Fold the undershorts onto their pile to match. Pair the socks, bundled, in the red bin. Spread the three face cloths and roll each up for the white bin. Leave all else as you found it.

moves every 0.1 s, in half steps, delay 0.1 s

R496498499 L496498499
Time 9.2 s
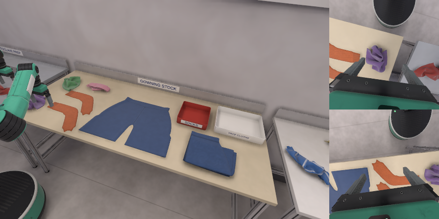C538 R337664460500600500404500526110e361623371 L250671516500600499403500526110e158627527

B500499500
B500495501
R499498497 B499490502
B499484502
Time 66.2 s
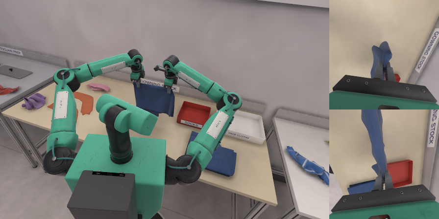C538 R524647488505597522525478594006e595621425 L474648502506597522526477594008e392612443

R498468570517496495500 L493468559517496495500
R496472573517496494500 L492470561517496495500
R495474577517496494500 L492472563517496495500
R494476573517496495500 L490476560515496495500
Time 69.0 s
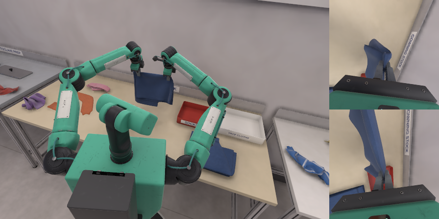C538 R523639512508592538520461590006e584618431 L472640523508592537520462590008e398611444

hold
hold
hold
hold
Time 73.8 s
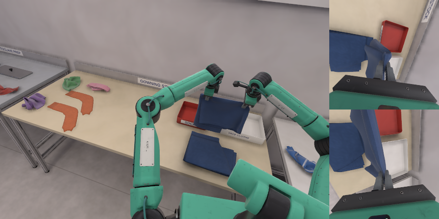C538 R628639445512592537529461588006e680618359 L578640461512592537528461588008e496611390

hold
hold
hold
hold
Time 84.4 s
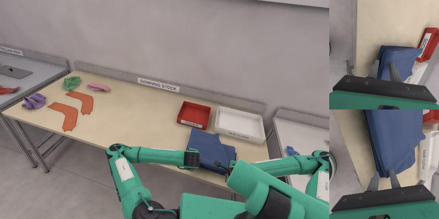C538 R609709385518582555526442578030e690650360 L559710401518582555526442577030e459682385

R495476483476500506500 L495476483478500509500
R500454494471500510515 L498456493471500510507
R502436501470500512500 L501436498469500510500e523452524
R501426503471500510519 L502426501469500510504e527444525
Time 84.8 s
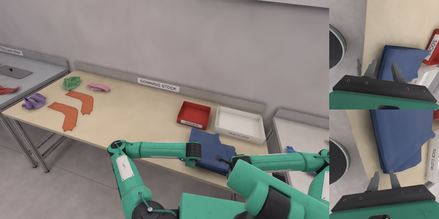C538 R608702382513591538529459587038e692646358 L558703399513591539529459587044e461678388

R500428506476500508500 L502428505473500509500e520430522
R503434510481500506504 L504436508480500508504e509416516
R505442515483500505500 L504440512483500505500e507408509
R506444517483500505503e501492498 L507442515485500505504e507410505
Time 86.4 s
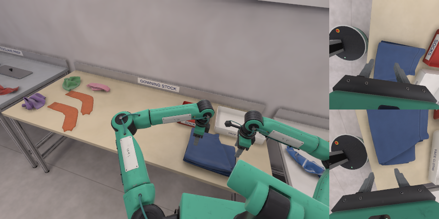C538 R611672392502600505531495595060e694634354 L561673409501600505531495595060e470635392

B500515497
B500519496
B500524496
B500528495
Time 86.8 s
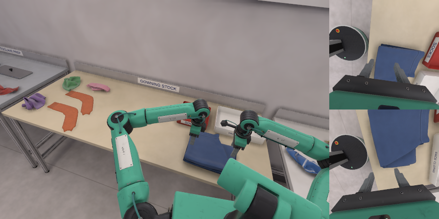C538 R605672393502600505532495595060e689634353 L556673410502600505532495595060e465635394

B501532494
B501535493
B501539492
B500543492
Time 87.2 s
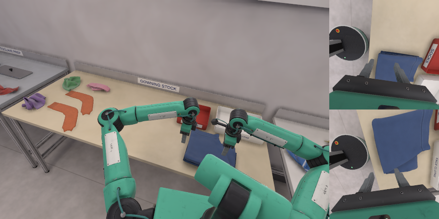C538 R593672394502600505534495594060e677634353 L544673412502600505534495594060e454635398

B500548491
B501551491
B501554490
B501557489
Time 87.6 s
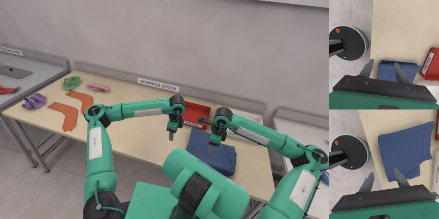C538 R576672396502600505536495593060e659634354 L527673416502600505536494593060e438635404

B501560488
B502562488
B501564488
B501567487
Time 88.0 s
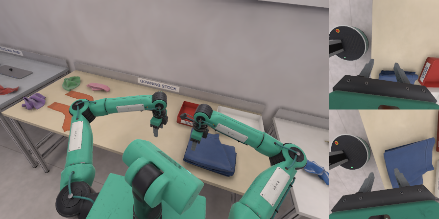C538 R555672400502600505540495592060e637634354 L507673421502600505540494592060e417635412

B501569487
B502572487
B502573486
B501575485
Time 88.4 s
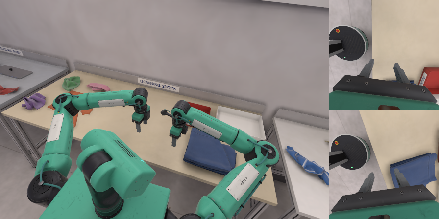C538 R527672406502600504544495590060e604634357 L480673429502600505544494590060e387635426

B501575486
B502576486
B502576486
B501577485
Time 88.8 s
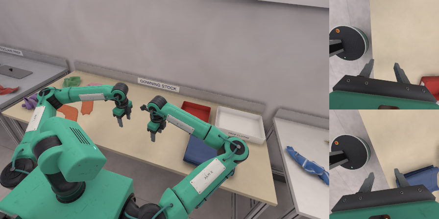C538 R504672412503600504547495588060e583634360 L458673437502600505547494588060e369635435

B501577485
B502577485
B502577485
B502576486
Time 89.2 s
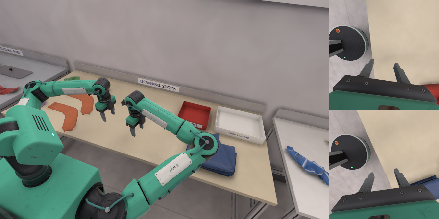C538 R478672420503600504551495586060e554634364 L433673447503600505551494586060e343635449

B501575486
B501574486
B501572486
B502570487
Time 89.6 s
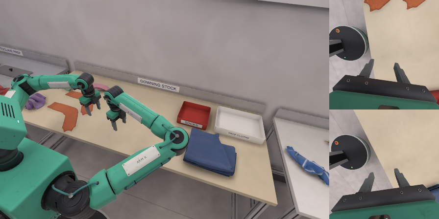C538 R449672430503600504555495583060e520634371 L406673459503600505555494583060e314635468

L501498498 B502569487
B501567487
B501564487
B501562488
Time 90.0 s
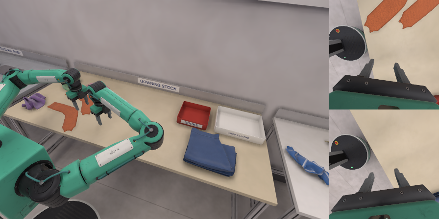C538 R430672438503600504558495581060e501634376 L387673469503600504558495581060e298635478

B501559489
B501556490
B501553490
B501550490
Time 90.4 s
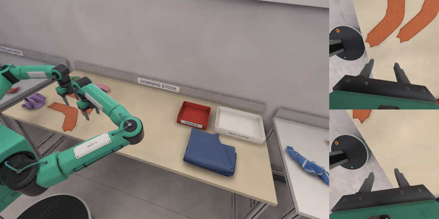C538 R411672447503600504560495580060e479634383 L369673479503600504560494580060e280635491

B501546491
B501542492
B500538493
B500535493
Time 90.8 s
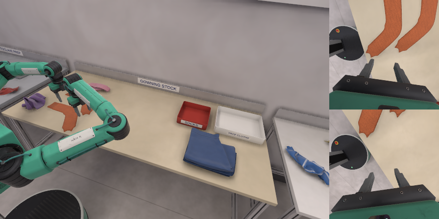C538 R396672454503600504563495578060e463634388 L355673487503600504562494578060e266635502

B500531494
B501527495
B501522496
B500518497
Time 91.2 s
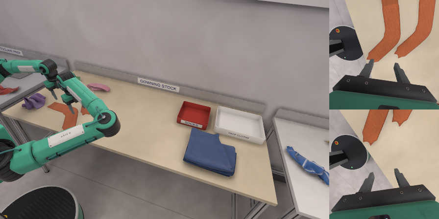C538 R387672459504600504564495577060e451634392 L346673492504600504564494577060e257635510

B500514497
B500510498
hold
hold
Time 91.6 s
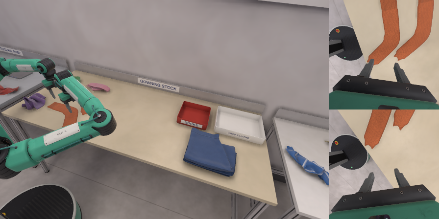C538 R383672461504600504564495576060e446634394 L343673494504600504564494576060e252635513

hold
R491504531500488500497 L487502542500514500497
R478508564500478500500 L469506589499528502500
R470514581498474499500 L462512609499532502497
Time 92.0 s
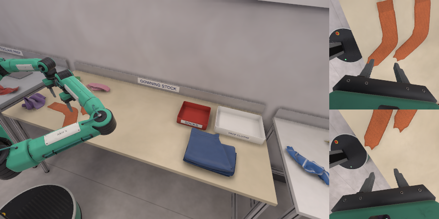C538 R382673465503600504560495580057e445634396 L341673500503600504569495572056e250636514

R471516577498472499496 L464516604499532502496
R478520571500472500500 L467516594499532502500
R480522565499474502497 L469518589501532503500
R482526561499474502500 L471522585501532503500
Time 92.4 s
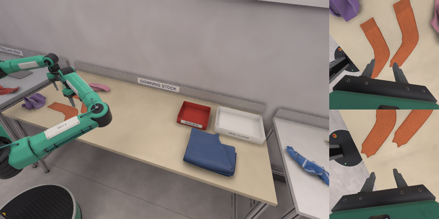C538 R376677483502600502541497591050e436637412 L333678525503600502586497551053e241642514

R482528560500472500500 L473526584502532501495
R483528558500472500500 L475528578500534500500
R482530555500474500495 L475530572499534502500
R483532551500474500500 L478532566501532503500
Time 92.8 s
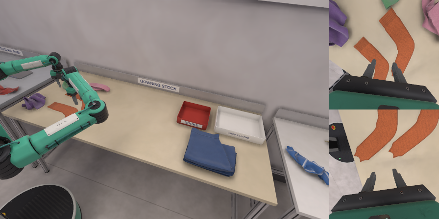C538 R373683494501600501524499597045e430640420 L328683540502600501595498531048e239645514

R486534548500472500500 L480534565501532503495
R488536543500472500500 L480536559501532503500
R489538541499474502495 L482536553502532501500
R490538539499474502500 L484536549502532501500
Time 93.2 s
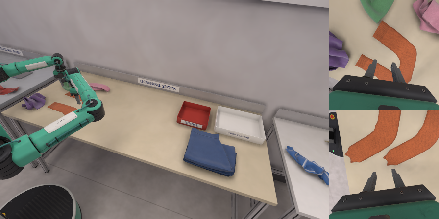C538 R370691505501600500503500600040e423644427 L323691554500600500600500507043e239648515

R491540535500474500500 L485538546499532502496
R492546533502478501500 L487546542499528502500
R493552531502484501500 L487554540502520501500
R495560530502486501500 L488562538503518499500
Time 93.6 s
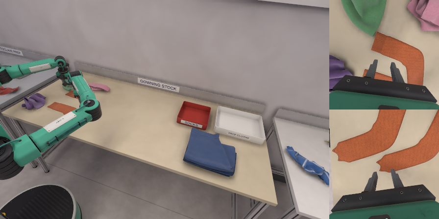C538 R368701513500600500486500599040e417649433 L320701565500600499599500486039e241652515

R494562528502486501496 L489564534501518498500
R497558520501488498500 L491560524500518500500
R495548513501488498500 L494550515502516501497
R498536506 L498536506502510501500
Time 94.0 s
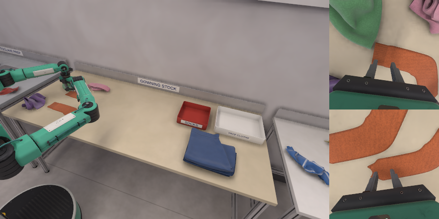C538 R367714519500600499476501597036e412656437 L318715572500600499596500473039e243658515

R500524500502498501500 L501524498
R501516496 L501516496
R501510496 L501510498
hold
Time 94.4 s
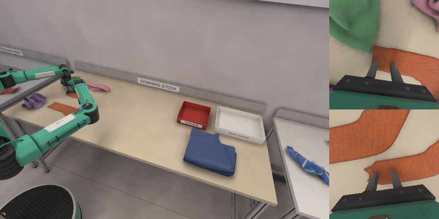C538 R367719520500600500474500597036e411659437 L318720572500600500595500470036e244661515

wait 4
R501498496 L501496496
hold
hold
hold
R501502498 L501500496
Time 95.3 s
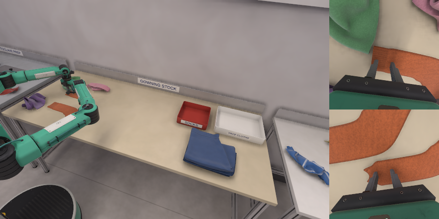C538 R367720519500600500474500597036e411660437 L318720572500600500595500470036e244661515

R501506498 L501504496
R501508498 L499508497
R501508496 L499508497
hold
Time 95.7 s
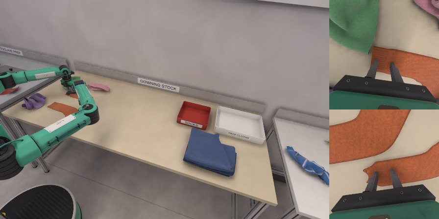C538 R367721520500600500474500597036e411660437 L318722572500600500595500470036e244662515

hold
hold
R501500498 L501500498
R501504498 L501502498
hold
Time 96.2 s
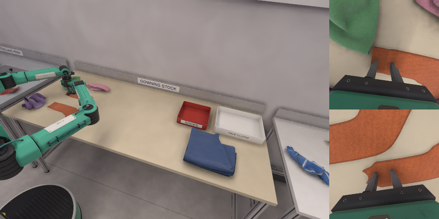C538 R367722520500600500474500597036e411661437 L318723572500600500595500470036e244662515

hold
L501502498
L501504496
hold
hold
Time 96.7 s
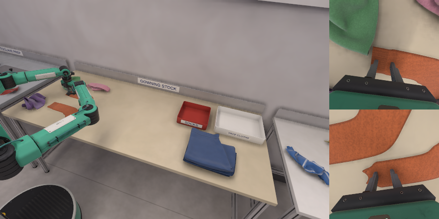C538 R367722519500600500474500597036e411661437 L318723572500600500595500470036e244662515

R500502500500500500495 L501502496500500500495
R499502502500500500490 L503502497500500500490
R499502502 L505502498
R499502502500500500494 L506502496500500500495
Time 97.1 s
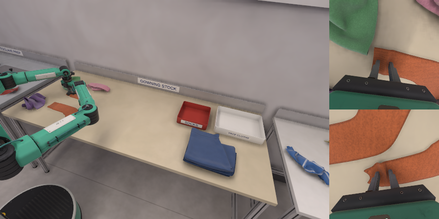C538 R367722520500600500474500597026e410661437 L318723572500600500595500470026e244662515

R499502502
R499502502500500500495 L504502495500500500494
R499502504 L506502496
R499502504500500500495 L506502496500500500495
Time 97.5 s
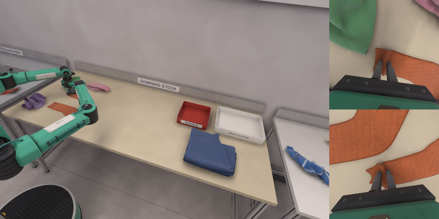C538 R366722521500600500475500597015e409661438 L319723572500600500595500470015e245662515

R499502502 L506502496
R499502502502500501497 L506502496500500500497
R499502502 L506502496
R501502503500500500495 L506502496
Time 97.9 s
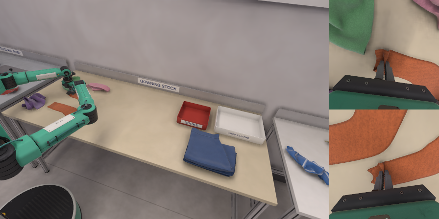C538 R366722522500600500475500597005e408661438 L320723571500600500595500470004e246662515

R501502503 L506502496
R499502502 L506502496
hold
R500502500
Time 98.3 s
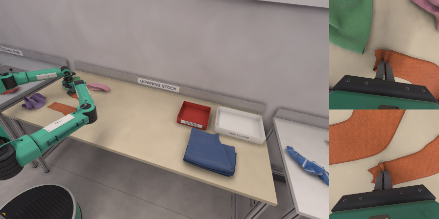C538 R366722523500600500475500597003e408661439 L321723571500600500595500470004e246663515

hold
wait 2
R500494496 L501494496
R500486496 L500484496
R500476494 L498476493500500500495
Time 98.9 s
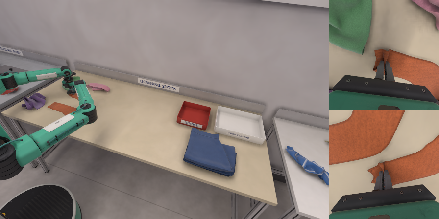C538 R366722523500600500475500597003e407661439 L321723571500600500595500470004e246662515

R499470491 L499470491
R498468489 L500468489
R499468487 L499466487
R502464484 L499460485
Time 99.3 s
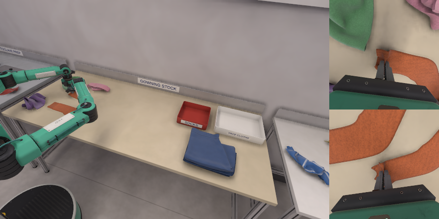C538 R366717522500600500475500597003e409658438 L321718570500600500595500470003e245660515

R503458480 L503454482
R507450475 L505450476e499474502
R509444471 L509446469
R511444466 L511444466
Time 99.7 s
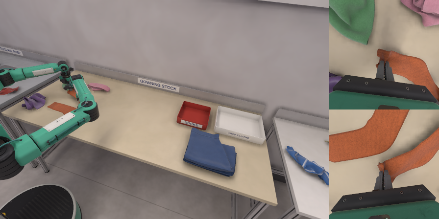C538 R366708518500600500475500597003e412654436 L321709566500600500595500470003e243656515

R510448461 L510448461
R510460461 L508458460
R507468458 L507468458
R504480455 L504480455
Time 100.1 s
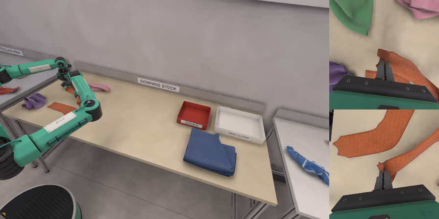C538 R368698511500600501475499597003e418649432 L323699559500600500595500470003e241651515

R502488449 L501486451
R499492444 L499490444
R499494444e529494473 L497492444
R499496463 L497496463
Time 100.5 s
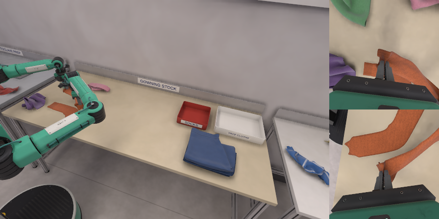C538 R368695501500600501475500597003e425648426 L324696549500600500595500470003e237650515

L499498485500500500500
hold
L500500500
hold
